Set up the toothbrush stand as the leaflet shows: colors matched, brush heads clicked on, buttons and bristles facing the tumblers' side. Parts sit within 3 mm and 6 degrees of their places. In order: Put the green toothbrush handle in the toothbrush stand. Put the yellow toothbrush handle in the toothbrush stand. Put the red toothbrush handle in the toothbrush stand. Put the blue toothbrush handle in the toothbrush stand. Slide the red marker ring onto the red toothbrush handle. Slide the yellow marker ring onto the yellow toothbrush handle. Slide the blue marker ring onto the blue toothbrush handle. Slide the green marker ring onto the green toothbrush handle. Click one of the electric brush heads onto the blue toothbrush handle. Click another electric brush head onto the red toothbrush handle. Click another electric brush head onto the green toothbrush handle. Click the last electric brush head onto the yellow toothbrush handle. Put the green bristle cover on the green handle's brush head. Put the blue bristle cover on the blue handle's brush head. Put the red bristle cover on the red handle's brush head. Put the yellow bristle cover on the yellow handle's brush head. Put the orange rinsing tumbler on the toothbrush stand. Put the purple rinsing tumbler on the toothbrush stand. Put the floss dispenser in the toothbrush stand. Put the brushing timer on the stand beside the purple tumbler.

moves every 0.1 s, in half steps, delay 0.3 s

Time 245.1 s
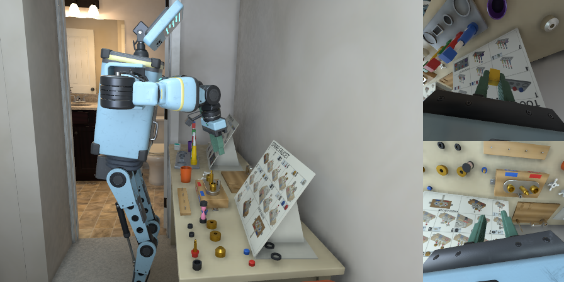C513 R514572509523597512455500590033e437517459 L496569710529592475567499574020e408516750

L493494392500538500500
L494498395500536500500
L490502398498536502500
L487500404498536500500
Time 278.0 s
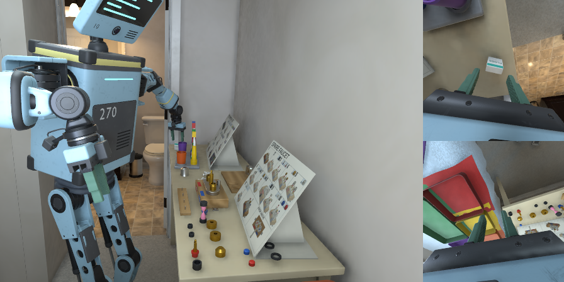C513 R446572400526597501496500600033e355517386 L451615734506598517407499536060e418515670

L498532501e489540499
L500526500499500498500e474548498
L498522501e465556494
L497516499500500500500e475540495
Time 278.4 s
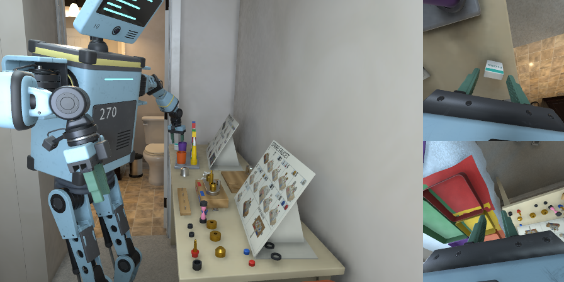C513 R446572400526597501496500600033e355516386 L450621734506598517407500536060e418522670

Le491516499
hold
hold
L500500500500500500460
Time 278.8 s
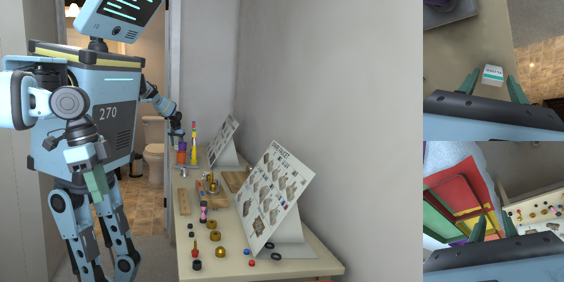C513 R446572400526596501496500600033e356517386 L450625734507598516407500537060e413529669

L500500500500500500460
L500500500500500500460
L500500500500500500460
hold
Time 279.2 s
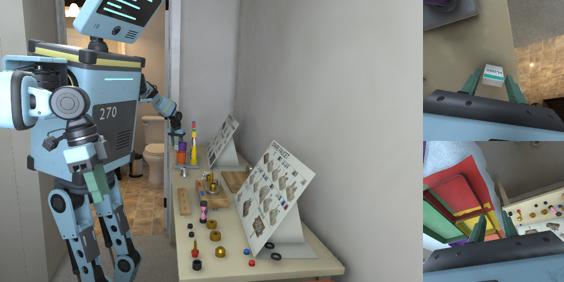C513 R446572400526597501496500600033e356517386 L450625734506598516407500536040e413530669

hold
L499480498
L502460493
L503452482500508500500
L507450470498518501500
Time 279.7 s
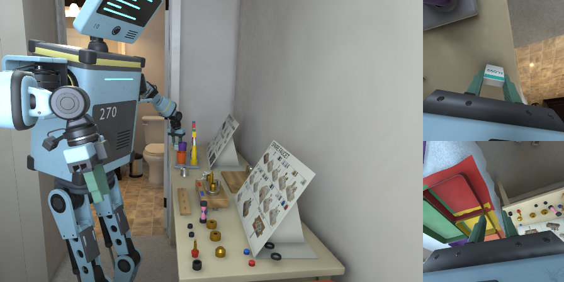C513 R446572400526597501496500600033e355517386 L450623734507598516407500536039e412528669

L511436455498526501500
L515422441500532500500
L515418434500534500500
L516422432500536500500
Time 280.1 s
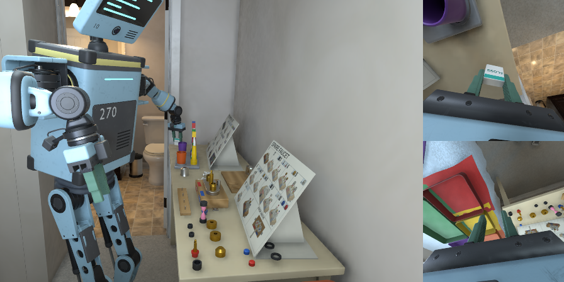C513 R446572400526597501496500600033e355517386 L452612728508599515412500547039e405517670

L518436425498536501500
L520450416498536501500
L521466405497536499500
L522480397497536499500e470478486
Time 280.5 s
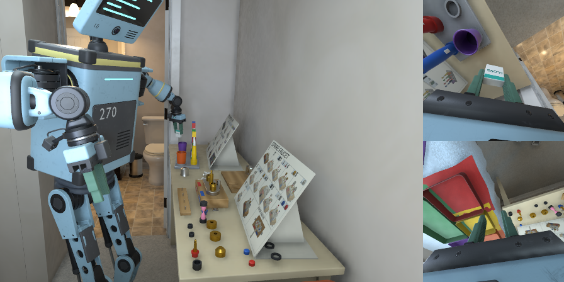C513 R446572400526597501496500600033e356517386 L455595713511598514427499568039e395503666

L522496397498536501500e482488491
L521512399500536500500
L521530405500536500500
L522544409498536501500
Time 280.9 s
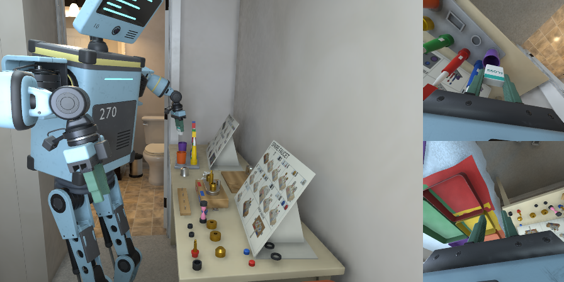C513 R446572400526597501496500600033e355516386 L460590692515598510448499585039e389497663

L519558414498536501500
L515568422500536500500e535528518
L511568436499534498500
L510560451499528498500
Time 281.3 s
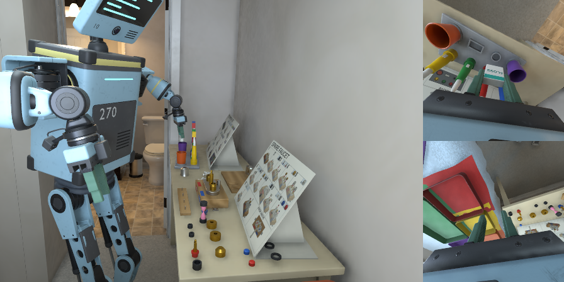C513 R446572400526597501496500600033e355517386 L463597675516599506469499595039e392497664

L506552467500518500500
L506542479
L504524492
L499508498
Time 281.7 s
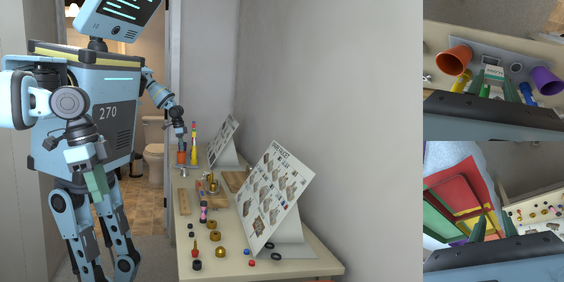C513 R446572400526597501496500600033e356516386 L466611662518598502492500600039e400503668

hold
L498500501
hold
hold
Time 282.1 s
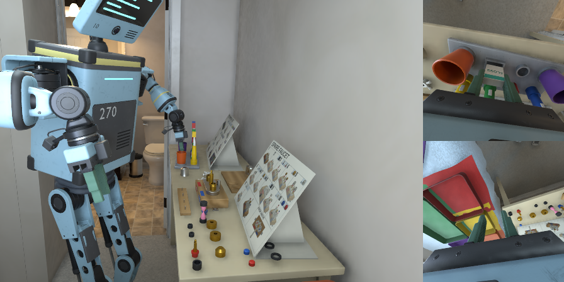C513 R446572400526597501496500600033e356516386 L466616660518598502493500600039e404505669

hold
L500502500
L498506501
L498508501500498500500
L500508500
L500506500
L500506500
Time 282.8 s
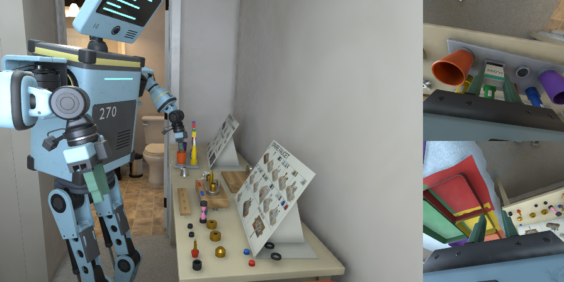C513 R446572400526597501496500600033e355516386 L466616660518598502493499600039e405506669

L500506500
hold
L501502497
hold
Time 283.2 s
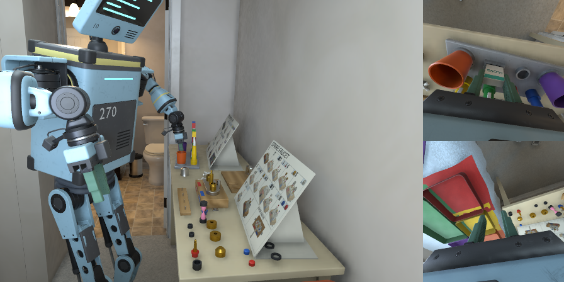C513 R446572400526597501496500600033e355516386 L466618660518598502492499600039e405506669

L500500500
hold
hold
hold
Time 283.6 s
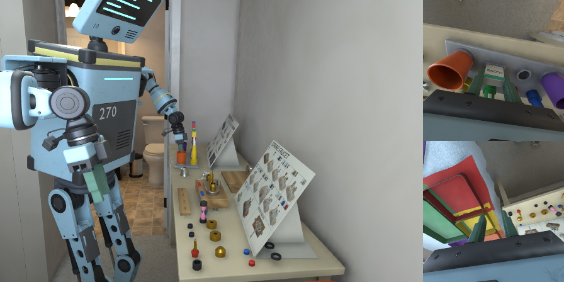C513 R446572400526597501496500600033e355516386 L466618660518598502492499600039e406507669

L500502500
L500508500
L500510500
L500512500e500510500
L500510500
L500506500
R500500500 L500500500
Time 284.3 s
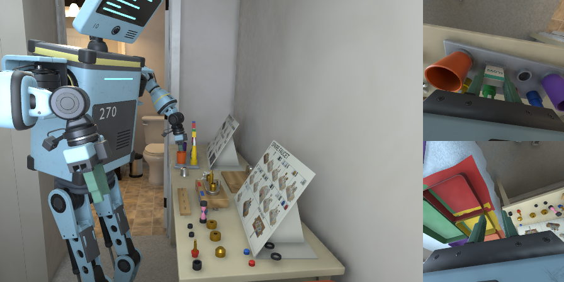C513 R446572400526597501496500600033e355516386 L466620660518598502492500600039e407507669

hold
hold
hold
hold
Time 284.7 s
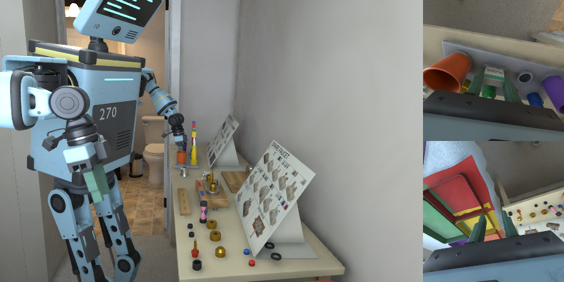C513 R446572400526597501496500600033e355517386 L466621660518598502492500600039e407508669

hold
L500500500500500500514
L500500500500500500508
hold
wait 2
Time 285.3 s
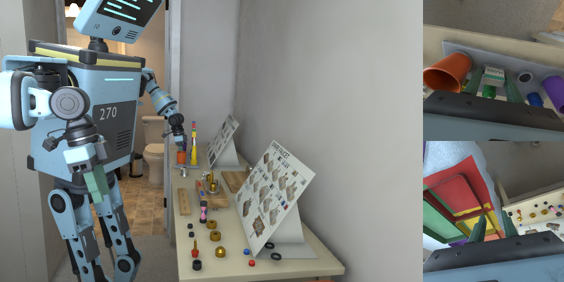C513 R446572400526597501496500600033e355517386 L466621660518598502492500600053e406508669

hold
L500474500
L500446500500500500503
L497416499e453460485
L499398498500500500496e443454480
L500388500e444452476
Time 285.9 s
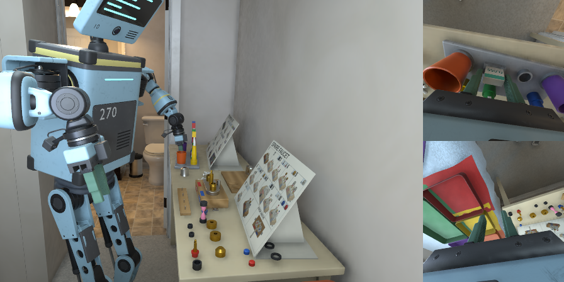C513 R446572400526597501496500600033e355517386 L466617660518598502492500600047e403505668

L500388500e450454474
L503388497e456460474
L510392491e466468477
L525404473
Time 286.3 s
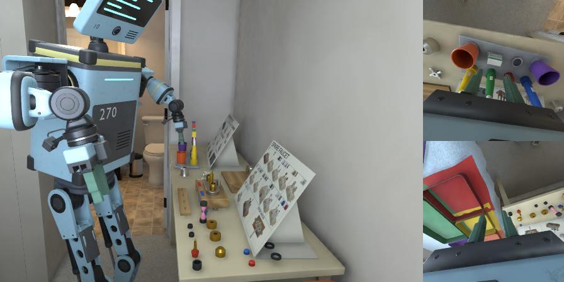C513 R446572400526597501496500600033e355517386 L466598660518598502492499600046e394498665

L544420453
L559448433
L569474420498498501500
L574492414e594522531
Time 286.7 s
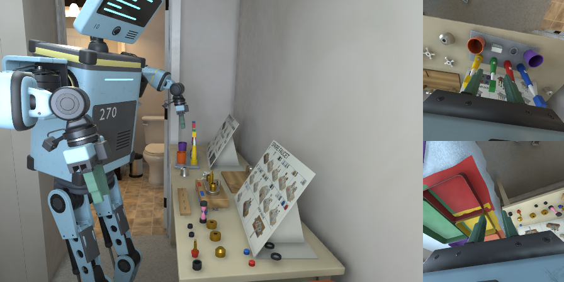C513 R446572400526597501496500600033e355517386 L469573656518598502492499600046e389489661

L574500414e601534529
L568502409e608540523
L562502405500498500500
L557500402
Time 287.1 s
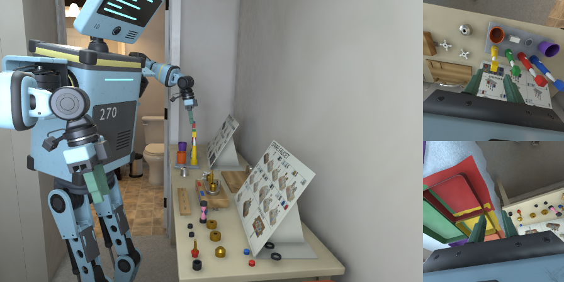C513 R446572400526597501496500600033e355517386 L483568639517598502491500600046e408493666

L553502402
L548500399
L543498396
L536500394499498498500
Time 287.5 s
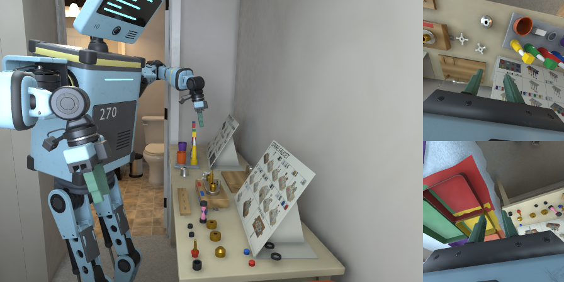C513 R446572400526597501496500600033e356517386 L496568619517599502490499600046e433505668

L529500392
L524500390500498500500e610572430
L519502387
L513502387500498500500
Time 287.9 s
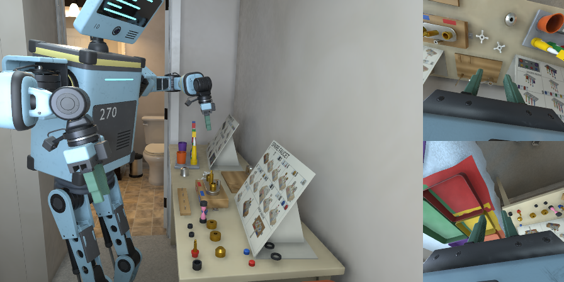C513 R446572400526597501496500600033e356517386 L505568596518598502489500599046e458523659

L504502387e586532406
L500500387e576502409
L498500387e570478411
L496498388e563464409
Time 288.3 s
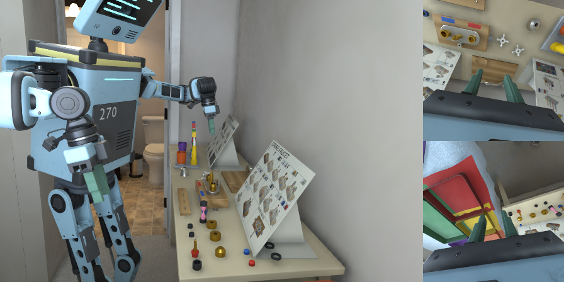C513 R446572400526597501496500600033e356517386 L508568575517598503488500599046e474532645

L494500389498498501500e555470403
L492498389e546472400
L492500389500498500500e538474396
L492500389e529484392
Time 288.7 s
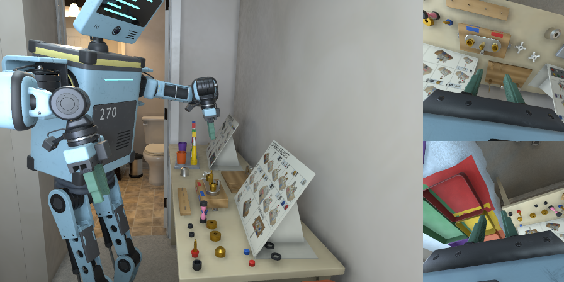C513 R446572400526597501496500600033e356517386 L507568551517598503488499599046e490530624

L492500387e520494389
L492502387498498501500e511500389
L494500389e504500392
L494502389e495498392
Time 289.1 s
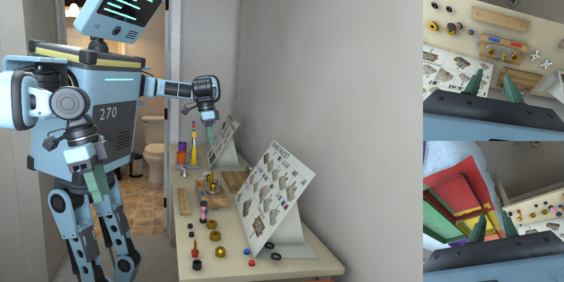C513 R446572400526597501496500600033e355517386 L506568527517598503486499599046e498524601

L495510390e488500395
L495536403e482514409
L496566422e480530429
L498592453497498499500e482544457
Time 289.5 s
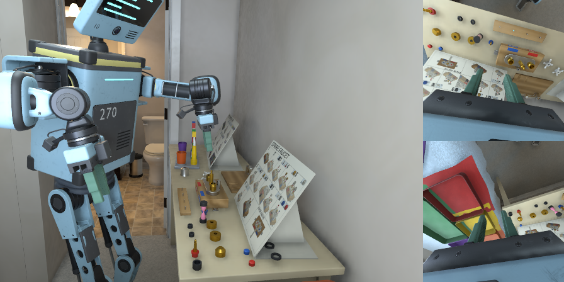C513 R446572400526597501496500600033e356517386 L504568503517599503485499599046e499524577

L498606480
L501612496
L501610502
L501590502500502500500
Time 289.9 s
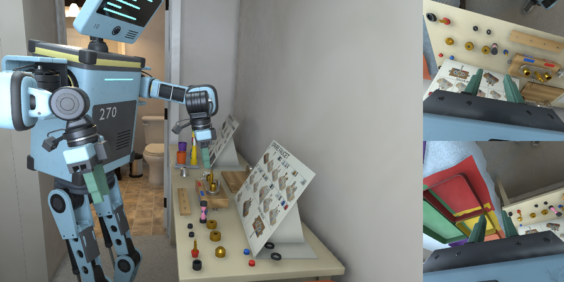C513 R446572400526597501496500600033e356517386 L503581486517599503484499599046e495529561

L500562500
L500532500
hold
hold
